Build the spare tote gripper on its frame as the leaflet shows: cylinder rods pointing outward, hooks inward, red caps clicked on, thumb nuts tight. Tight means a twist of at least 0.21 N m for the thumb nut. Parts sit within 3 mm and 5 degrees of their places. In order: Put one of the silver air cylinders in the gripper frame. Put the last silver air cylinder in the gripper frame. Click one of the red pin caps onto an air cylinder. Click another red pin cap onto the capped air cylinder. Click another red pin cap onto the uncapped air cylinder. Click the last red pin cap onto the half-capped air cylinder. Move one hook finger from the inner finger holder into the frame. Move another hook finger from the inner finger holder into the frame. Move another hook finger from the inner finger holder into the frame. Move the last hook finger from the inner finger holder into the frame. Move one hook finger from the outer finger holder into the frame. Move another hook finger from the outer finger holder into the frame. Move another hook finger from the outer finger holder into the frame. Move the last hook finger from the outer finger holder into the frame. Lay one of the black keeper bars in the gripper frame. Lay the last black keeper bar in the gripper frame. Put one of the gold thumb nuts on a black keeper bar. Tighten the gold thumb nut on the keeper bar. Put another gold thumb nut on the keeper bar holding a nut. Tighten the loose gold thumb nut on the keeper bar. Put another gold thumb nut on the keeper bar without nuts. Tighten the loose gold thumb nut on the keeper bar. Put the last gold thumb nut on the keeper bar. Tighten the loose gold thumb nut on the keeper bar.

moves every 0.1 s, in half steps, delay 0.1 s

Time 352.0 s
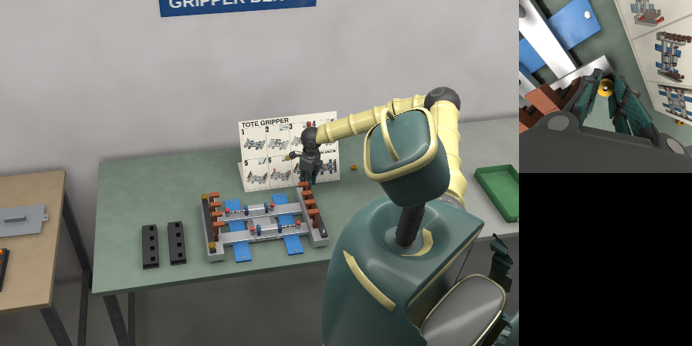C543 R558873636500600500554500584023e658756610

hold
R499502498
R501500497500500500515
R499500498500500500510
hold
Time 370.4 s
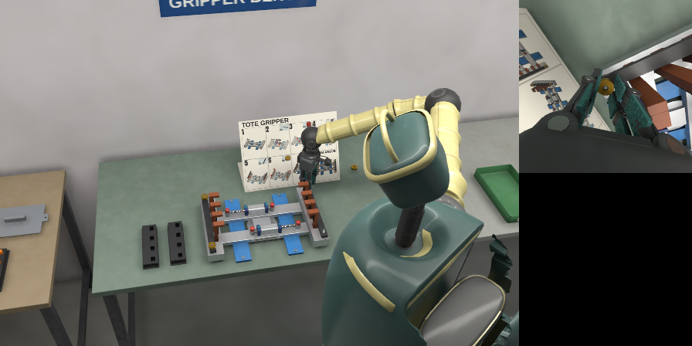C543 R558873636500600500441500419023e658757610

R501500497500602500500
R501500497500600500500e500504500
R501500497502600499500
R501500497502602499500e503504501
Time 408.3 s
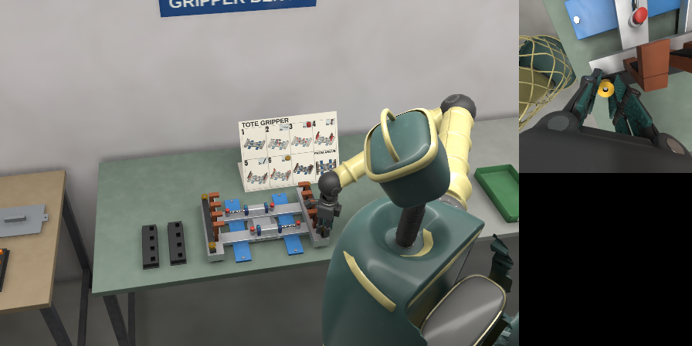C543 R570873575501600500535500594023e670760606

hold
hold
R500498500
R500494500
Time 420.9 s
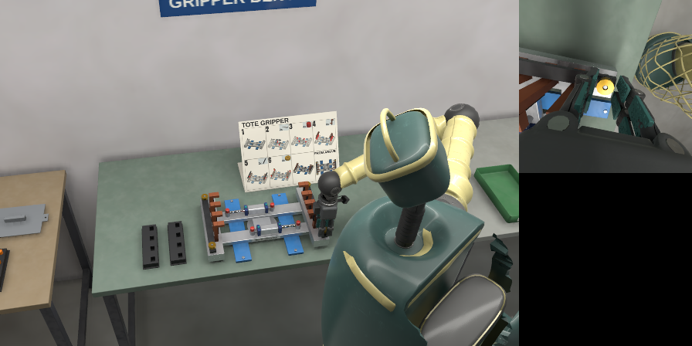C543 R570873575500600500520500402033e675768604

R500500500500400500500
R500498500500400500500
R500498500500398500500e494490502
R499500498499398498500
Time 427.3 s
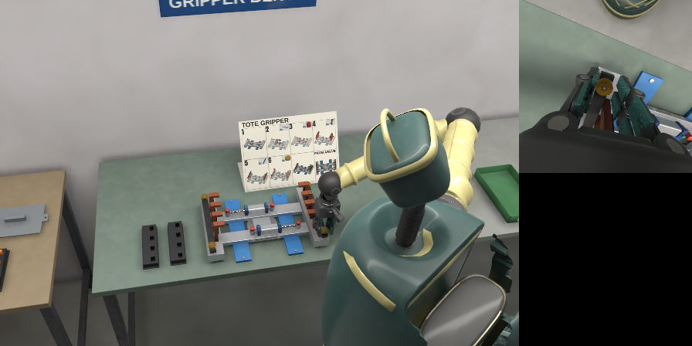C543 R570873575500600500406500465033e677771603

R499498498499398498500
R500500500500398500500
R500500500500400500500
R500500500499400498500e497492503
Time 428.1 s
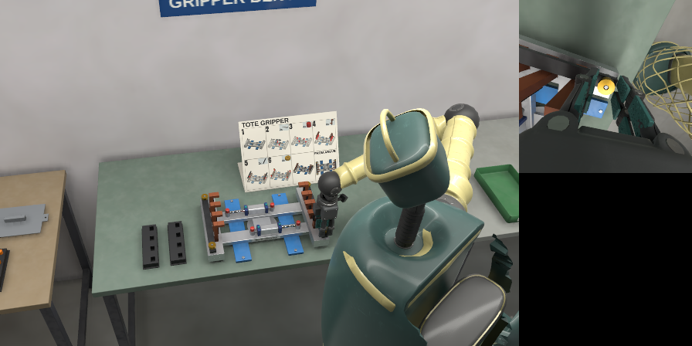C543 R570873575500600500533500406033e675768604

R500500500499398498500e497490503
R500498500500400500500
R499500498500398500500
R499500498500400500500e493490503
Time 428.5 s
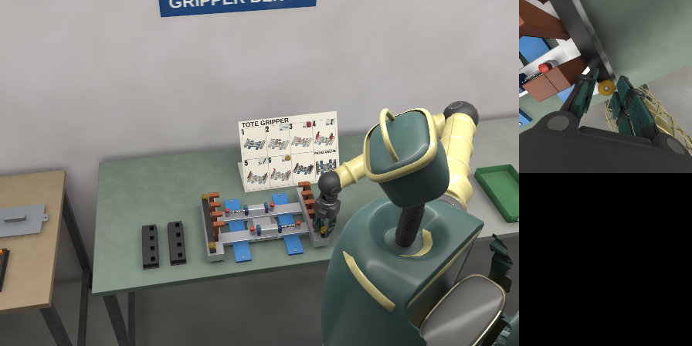C543 R570873575500600500590500456033e674766605

R499500498499400498500
R500498500499400498500e499492503
R500498500500398500500
R500498500500398500500
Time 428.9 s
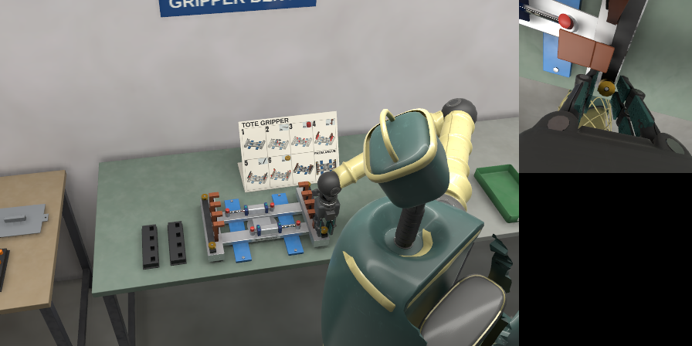C543 R570873575500600500595500531033e672763605

R498498501500400500500e495490504
R499500498499400498500
R499500498499402498500e495488504
R498498501500420500500
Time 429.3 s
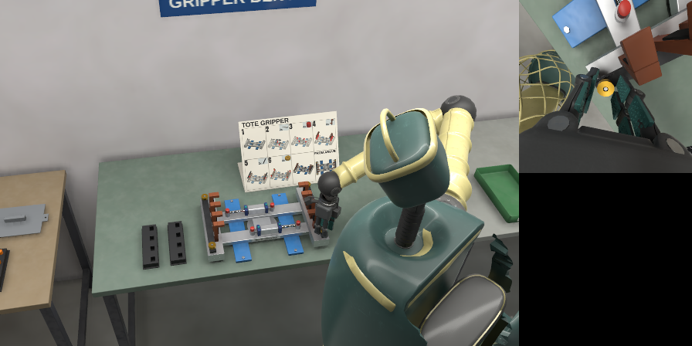C543 R570873575500600500546500589033e671761606

R500500500500444500482
R499500498500470500500
hold
R498498501
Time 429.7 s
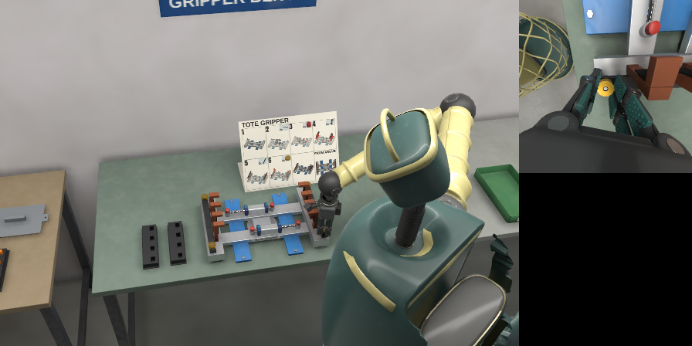C543 R570873575500600500512500599023e670759606

hold
hold
R498498501500544500500e506512498
R497498499500586500500
R497498499501602502500
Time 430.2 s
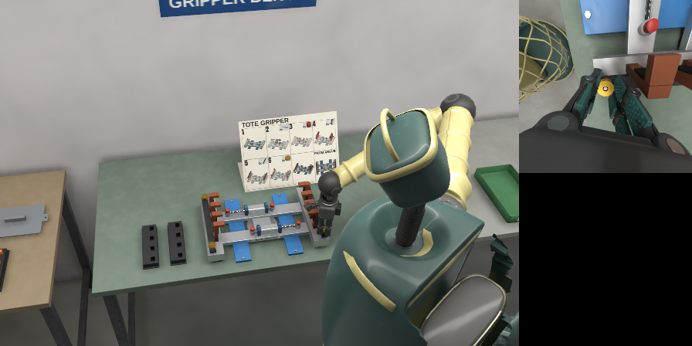C543 R570873575500600500524500597023e671760606

R497498499501602502500e507512497
R497500499501602502500
R497500499501600502500
R497500499501602502500
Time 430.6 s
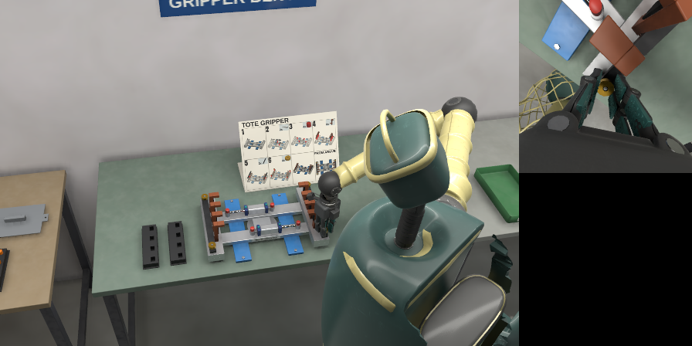C543 R570873575500600500585500553023e672762605

R497500499502602499500e509516497
R497500499502602499500
R497500499501602502500
R497500497501602502500e509512497
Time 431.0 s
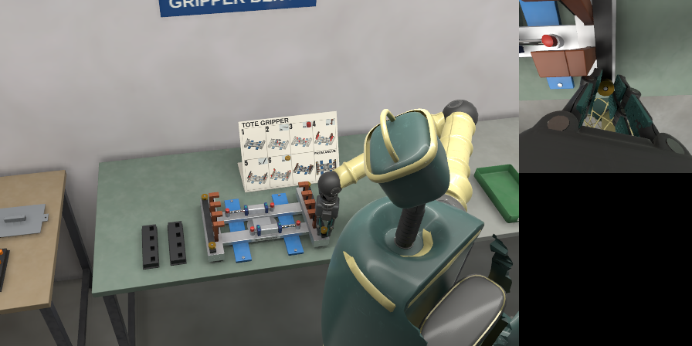C543 R570873575501600500598499478023e673765605

R497500497503600501500
R497500497501600502500
R495500498501600502500e509514497
R495500498501600502500
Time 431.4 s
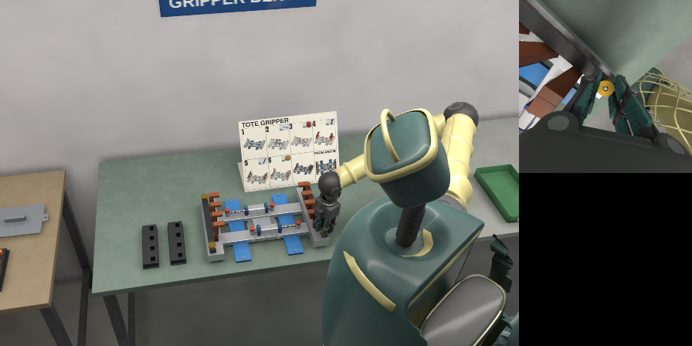C543 R570873575501600500554499416023e674767605

R495500498501602502500
R495500498501600502500
R495500498503600501500e506512498
R495500498503600501500
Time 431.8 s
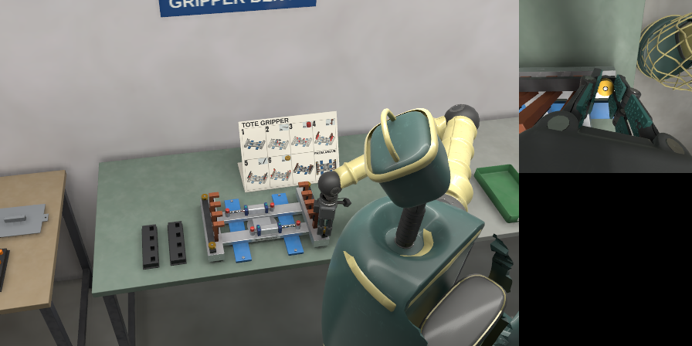C543 R570873575501600499480500402023e675769604

R495500498501600502500
R495500498501600502500
R495500498501600502500e503510497
R495500498501602502500
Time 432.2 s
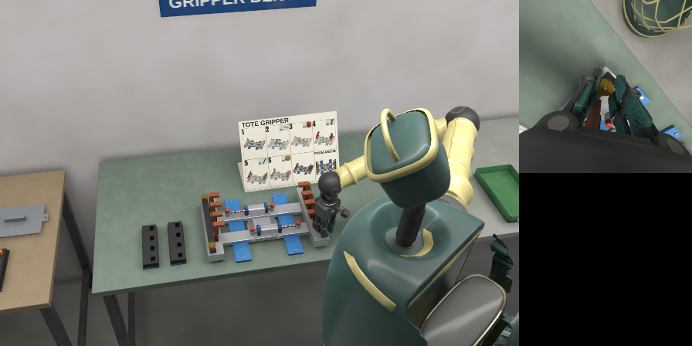C543 R570873575501600500418500443023e676770604

R495500498501600502500e505514496
R495500498503600501500
R495500498503600501500
R495500498501602502500
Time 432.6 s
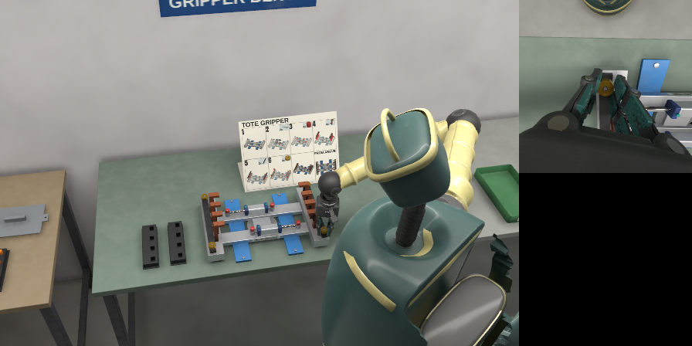C543 R570873575501600500401501517023e677773603

R495500498501590502500e507510497
R495500498501564502500
R495500498501540502514
R495500498501518502510
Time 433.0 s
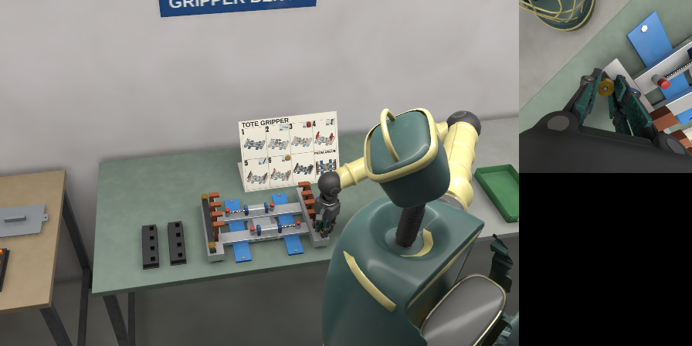C543 R570873575501600500432501573023e678774602

hold
hold
hold
hold
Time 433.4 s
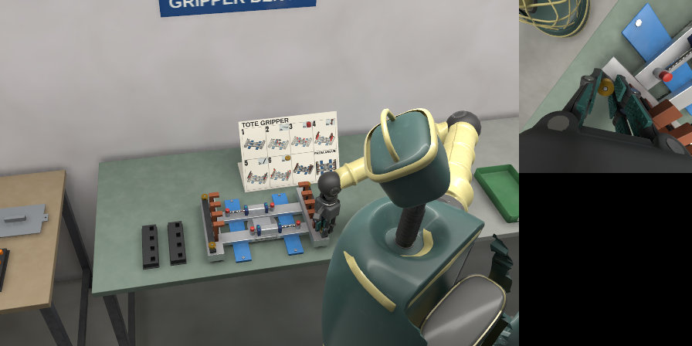C543 R570873575501600500438501579023e678774602

R499500498
hold
R502500499500480500500
R500500500500440500500
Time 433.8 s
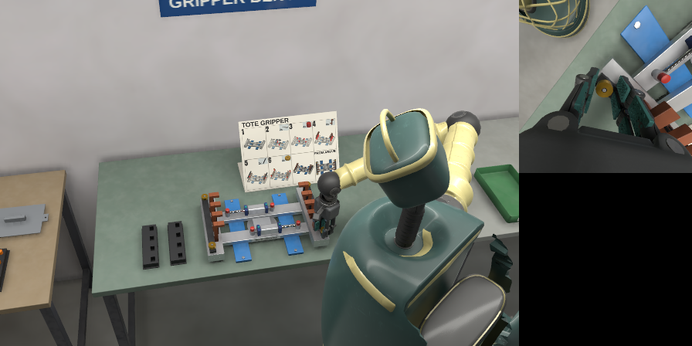C543 R570874575500600500438500578033e678774602

R497498499500410500500
R497498499500400500500e496496501
R499498498500398500500
R502500499500400500500
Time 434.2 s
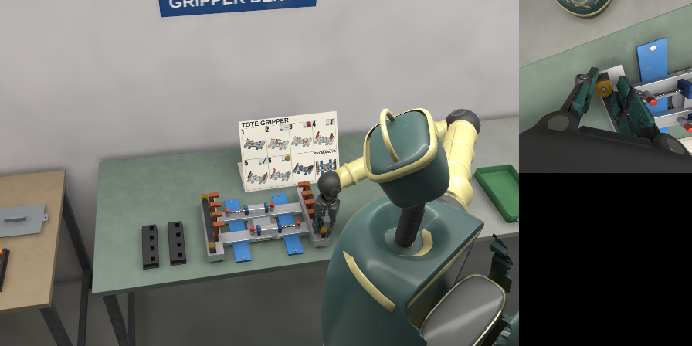C543 R569873575500600500405500530033e677773603

R500500500500398500500e496494501
R499500498499400498500
R499498498499400498500
R500498500500400500500e496492501
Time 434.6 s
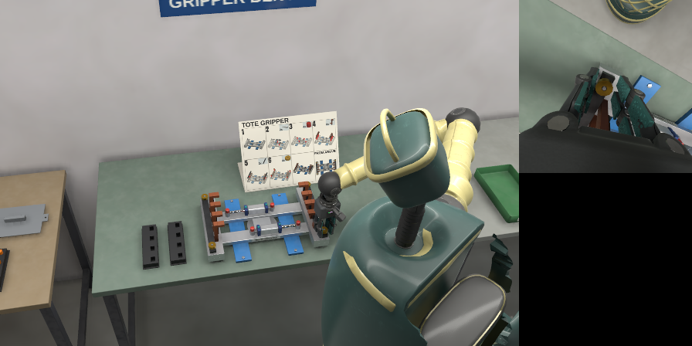C543 R570874575500600500411500455033e676771603

R500500500500400500500
R500500500500398500500e498496501
R498498501500398500500
R499500498500400500500
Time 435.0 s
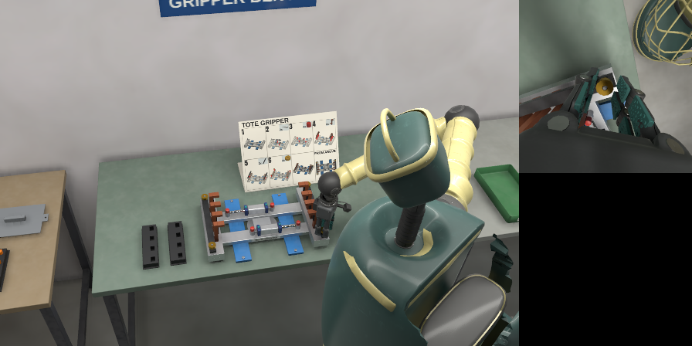C543 R570874575500600500468500405033e676769604

R499498498500398500500e496494501
R500498500500400500500
R500500500500400500500
R500500500499398498500e491492503
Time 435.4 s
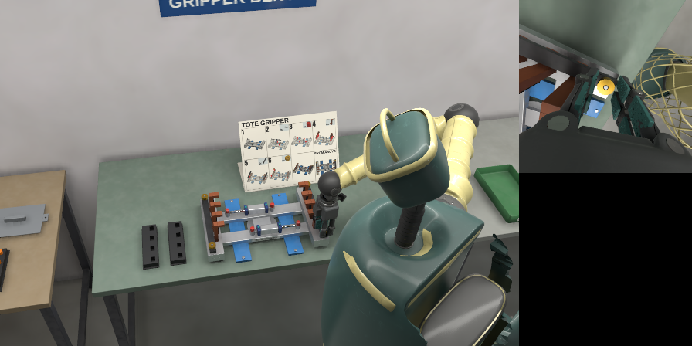C543 R570873575500600500543500410033e675767604

R499498498499400498500
R499500498500400500500e494492502
R499498498500400500500
R499498498500398500500e496494501
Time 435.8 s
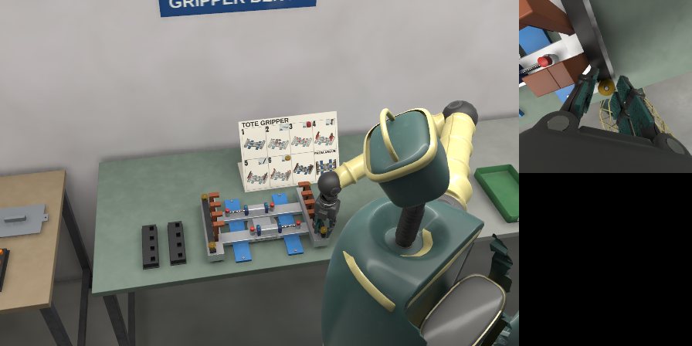C543 R570874575500600500594500465033e673765605

R498498501500400500500
R500500500500400500500
R500500500500398500500e494486502
R499500498499398498500e495492504
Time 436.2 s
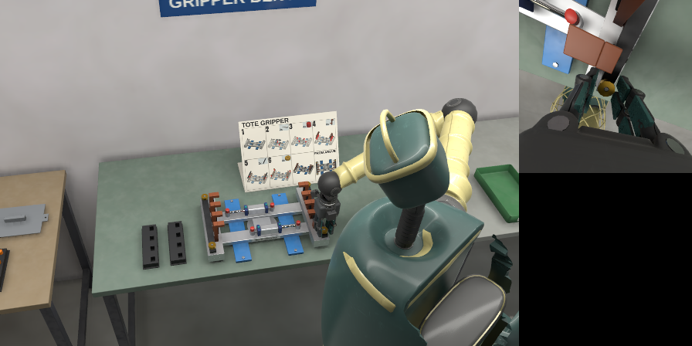C543 R570874575500600500591500541033e672763605

R499500498499400498500
R500500500500402500500e496490501
R500498500500420500500
R501498497499444498482
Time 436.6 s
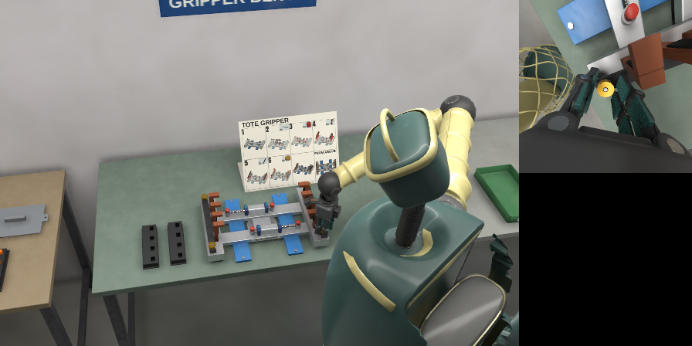C543 R569874575500600500538500593033e671761606

R499498498500470500500
R498498501500490500500
hold
hold
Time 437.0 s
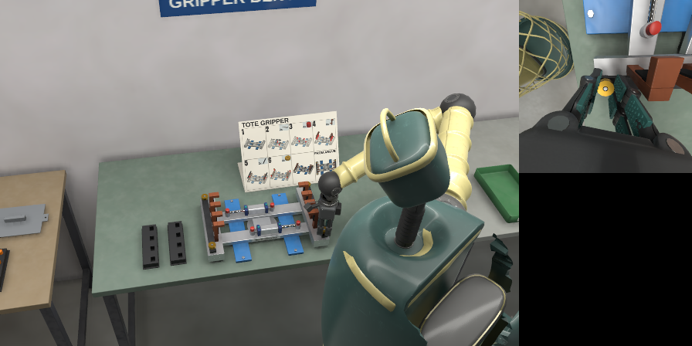C543 R570874575500600500511500599023e670759606

hold
R497500499500542500500e506508500
R497500499501586502500
R497500499503600501500e508514499
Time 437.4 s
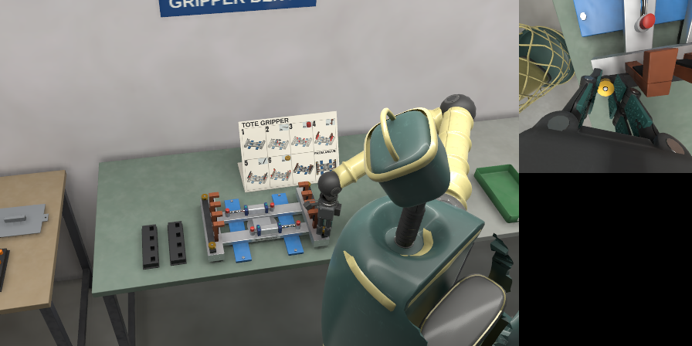C543 R570874575500600500532500595023e670760606

R497500499502602499500
R497500499500602500500
R497500499501602502500e507512495
R497500499503600501500
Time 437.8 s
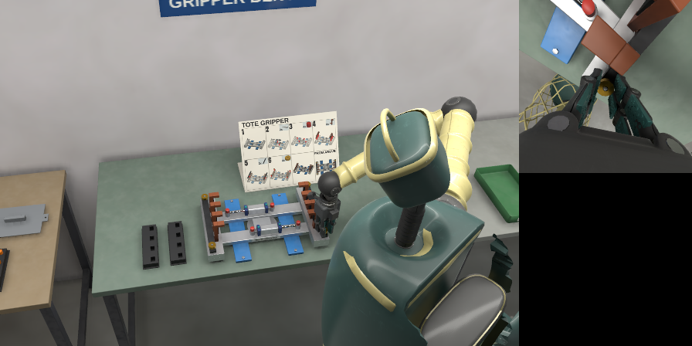C543 R570874575501600499589500546023e672762606

R497500499503600501500
R497500499501600502500e507514495
R497500499501600502500
R497500499501602502500e509512497
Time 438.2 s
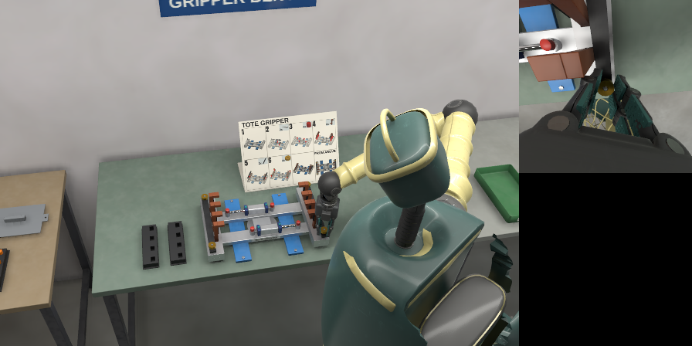C543 R570874575501600500596499472023e673765605

R495500498501602502500
R495500498501600502500e503514497
R495500498501600502500
R497500497501600502500
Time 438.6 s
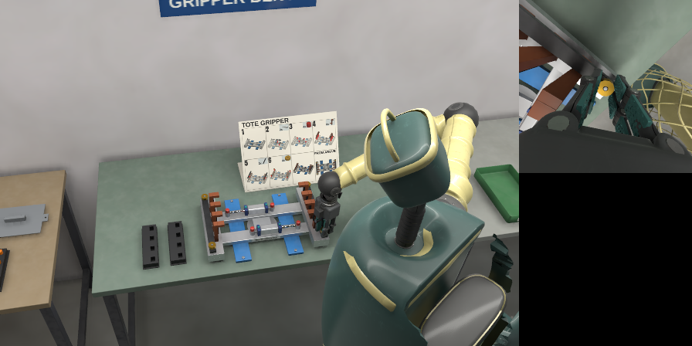C543 R570874575501600499550499413023e674767604

R495500498503600501500e506512498
R495500498503600501500
R495500498501602502500
R495500498501600502500e506508498
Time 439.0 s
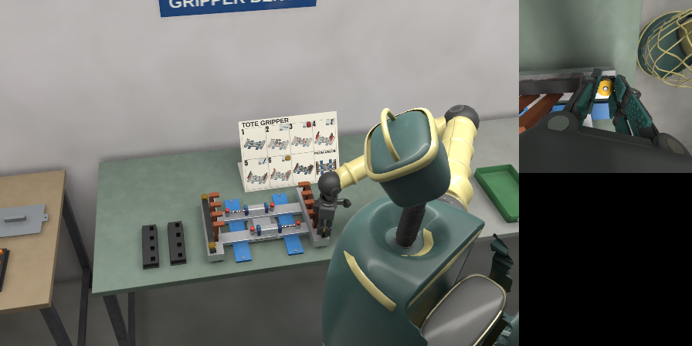C543 R570874575501600500476500403023e675769604

R495500498501600502500
R495500498501602502500e505514496
R495500498501598502500
R497500497501578502500
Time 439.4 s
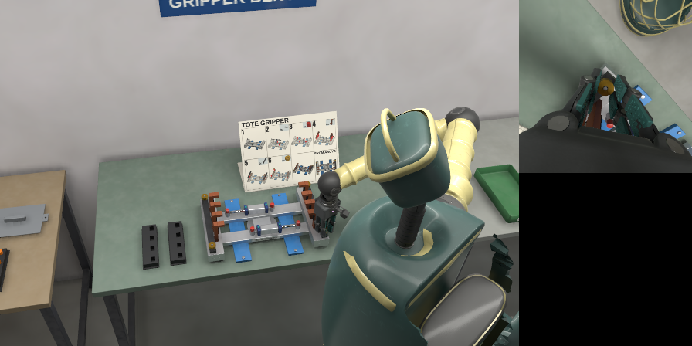C543 R570874575501600500416501446024e676771603

R497500497501554502500
R495500498500530500500
hold
hold
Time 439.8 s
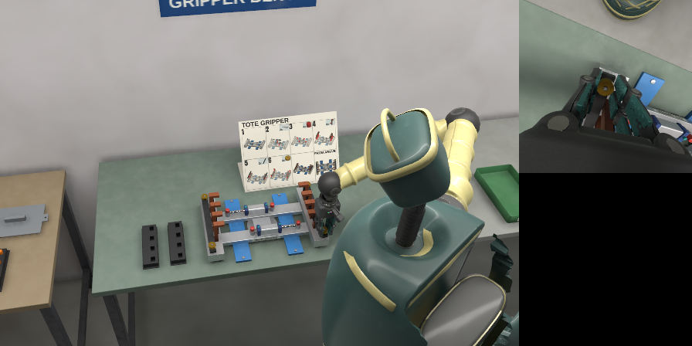C543 R570874575501600500403501474025e676771603

hold
hold
R497500497499502503515
R497500497499502503508
hold
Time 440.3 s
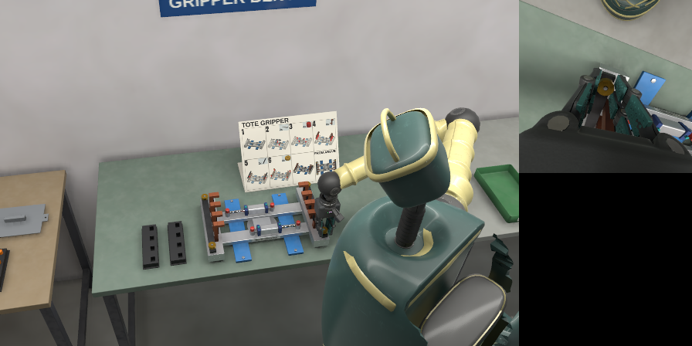C543 R570874575501600500403500476028e677771603

hold
hold
hold
hold
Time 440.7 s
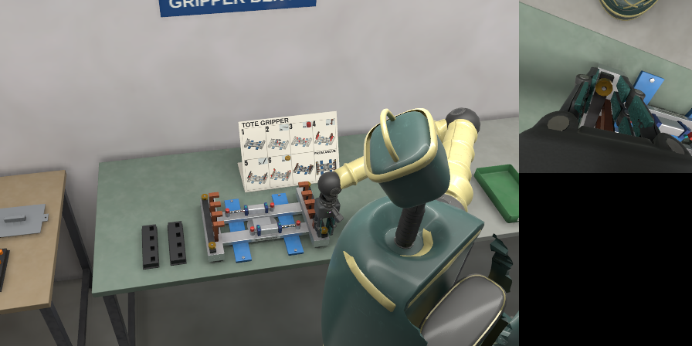C543 R570874575500600499403500476033e677772603

hold
R500466500
R508430504
R533408513e565476469
R561404526502500499537
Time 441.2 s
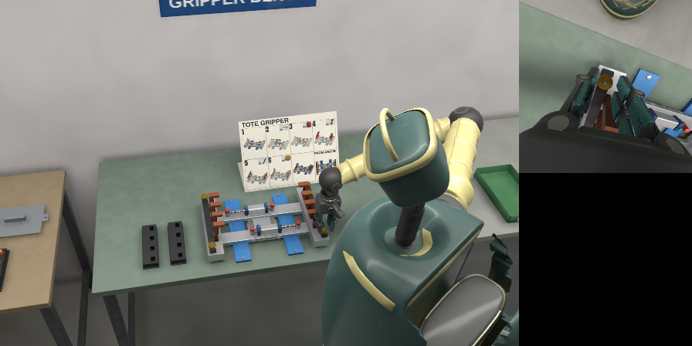C543 R570866575500600500403500476033e680769602

R579410535
R587420540499500498500
R586430541
R577438535
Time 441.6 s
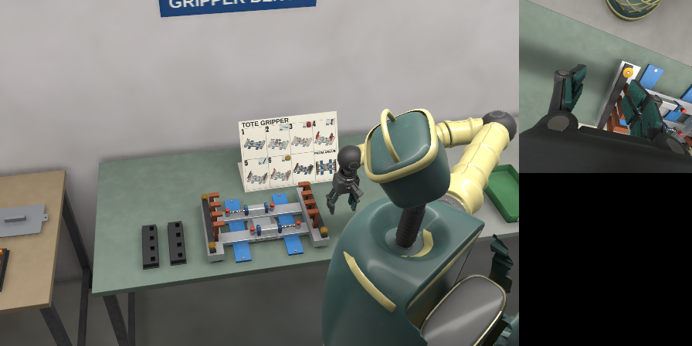C543 R586847582499600500403500476070e703764589

R556456524
R536472516
R516486509
hold
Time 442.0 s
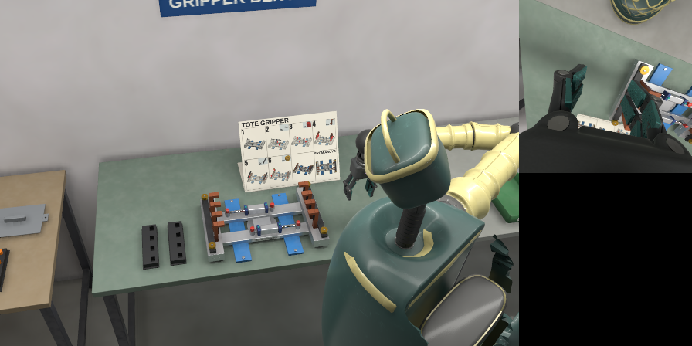C543 R599837588500600500403500476070e717764576

R500500500
hold
hold
hold
